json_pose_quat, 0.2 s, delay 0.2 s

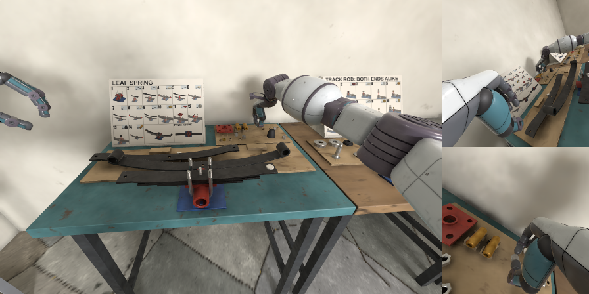R 1084 -258 34, 0 0 -100, 100 1 0, 5, tips 24 38 133, 27 74 136, 9 54 84. L 734 466 232, 21 -40 -89, -70 57 -42, 26, tips 21 -35 153, 30 -81 154, 6 -81 154. Base. Head -4 31. Camera 269 -6 400, 85 -6 -52, -7 -100 0
{"right": {"position": [1.084, -0.258, 0.034], "rotation": [0.001, 0.703, 0.711, 0.000], "gripper": 0.005, "thumb": [0.024, 0.038, 0.133], "index": [0.027, 0.074, 0.136], "middle": [0.009, 0.054, 0.084]}, "left": {"position": [0.734, 0.466, 0.232], "rotation": [0.014, -0.400, 0.886, -0.232], "gripper": 0.026, "thumb": [0.021, -0.035, 0.153], "index": [0.030, -0.081, 0.154], "middle": [0.006, -0.081, 0.154]}, "base": [0.000, 0.000, 0.000], "head": [-0.070, 0.542]}

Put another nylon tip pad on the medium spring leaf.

{"right": {"position": [1.068, -0.256, 0.083], "rotation": [0.000, 0.701, 0.713, 0.000], "gripper": 0.000, "thumb": [0.025, 0.042, 0.132], "index": [0.028, 0.070, 0.134]}, "left": {"position": [0.734, 0.466, 0.233], "thumb": [0.022, -0.035, 0.153], "middle": [0.006, -0.082, 0.154]}}
